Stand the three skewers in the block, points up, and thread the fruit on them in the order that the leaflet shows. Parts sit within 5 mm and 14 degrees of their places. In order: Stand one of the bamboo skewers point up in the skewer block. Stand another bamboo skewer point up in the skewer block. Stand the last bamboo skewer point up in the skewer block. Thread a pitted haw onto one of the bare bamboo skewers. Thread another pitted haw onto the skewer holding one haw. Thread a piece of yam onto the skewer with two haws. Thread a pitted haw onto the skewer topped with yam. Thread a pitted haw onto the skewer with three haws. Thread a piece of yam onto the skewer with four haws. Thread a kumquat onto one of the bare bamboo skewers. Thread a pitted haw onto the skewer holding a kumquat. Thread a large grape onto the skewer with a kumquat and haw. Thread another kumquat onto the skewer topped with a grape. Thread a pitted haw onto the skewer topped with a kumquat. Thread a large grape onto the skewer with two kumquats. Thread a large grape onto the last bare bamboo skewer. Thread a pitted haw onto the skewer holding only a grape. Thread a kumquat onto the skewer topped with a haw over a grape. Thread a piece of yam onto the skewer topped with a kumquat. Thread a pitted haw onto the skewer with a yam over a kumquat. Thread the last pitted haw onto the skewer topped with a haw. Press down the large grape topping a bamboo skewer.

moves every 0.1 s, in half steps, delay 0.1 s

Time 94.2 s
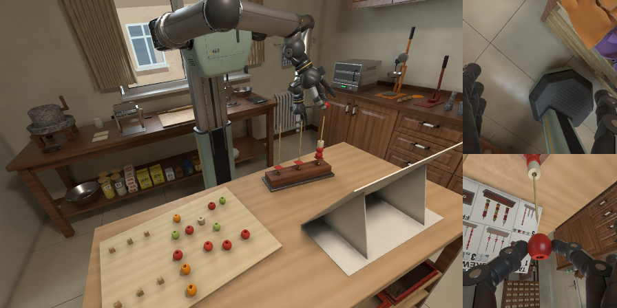C530 R582570447546584471553500585023t500478645i523586640m500520646r477587641e493488424 L594638552510599487454493411126t500576645i523426647m500426647r477426647e605502602

R497506500
R497516500
R496526501
R496528501
R497528500
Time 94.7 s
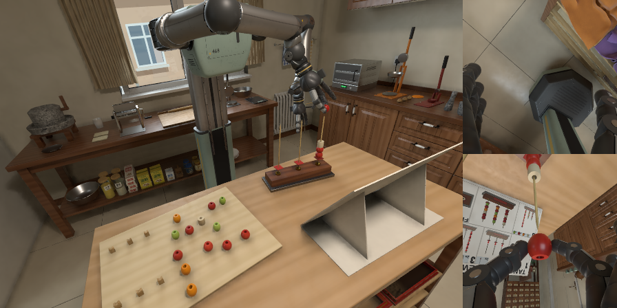C530 R582575447546584471553500585023t500478645i523586640m500520646r477587641e493492424 L595638552510599487454493411126t500576645i523426647m500426647r477426647e605502602

R497530500
R496542501
R494560499
R496574498e506540508
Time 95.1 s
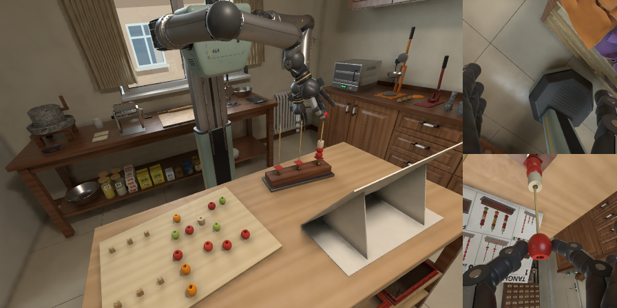C530 R582585447546584471553500585023t500478645i523586640m500520646r477587641e494498425 L594638552510599487454493411126t500576645i523426647m500426647r477426647e605502602

R497578500
R496568501
R494556502t500504499m500495499
R496538501t500501500m500498500
